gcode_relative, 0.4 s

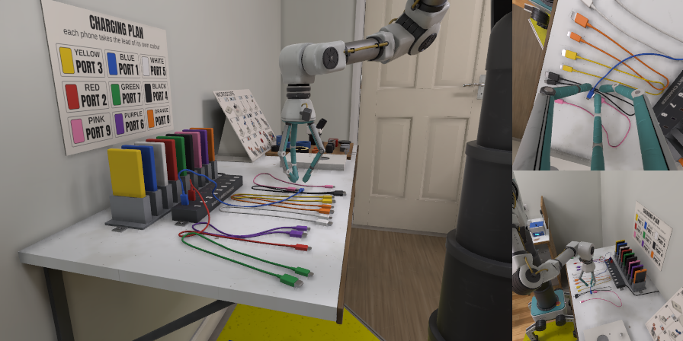R 371 -271 49, 0 0 -100, 100 -9 0, 15, tips 0 -20 199, 9 5 199, -10 6 200. Base. Camera 214 562 286, 30 -92 -25, -95 -30 -2

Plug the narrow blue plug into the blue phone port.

G91 G1 X2.7 Y3.6 Z-23.1 A0.0 B0.0 C-3.3 S15.2
